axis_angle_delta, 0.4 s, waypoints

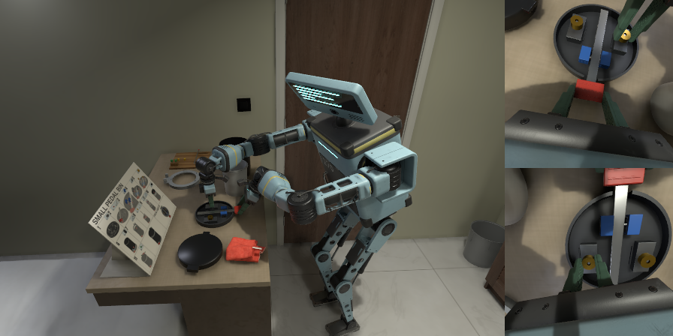R 661 -155 926, -1 0 -100, 1 100 0, 22. L 535 -80 918, 57 -11 -82, -20 -98 0, 49. Base. Camera 746 1022 1773, -21 -84 -50, -96 27 -5

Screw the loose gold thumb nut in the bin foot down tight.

right position: 0.1 0.0 0.1; rotation: -0.01 0.00 -1.00 52.9; gripper: 0.0
left position: 0.0 0.0 0.0; rotation: 0.36 -0.36 -0.86 0.1; gripper: 3.9
base: 0.0 0.0 0.0
